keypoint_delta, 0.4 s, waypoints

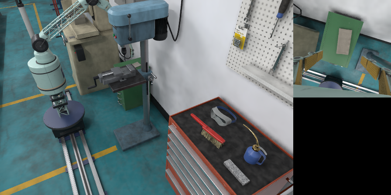R -250 1191 2250, -2 100 6, 59 6 -81, 159. Base. Camera 1405, -2 65 76, 100 2 0

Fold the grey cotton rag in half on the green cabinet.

R475481503496509501516490473 B500500500
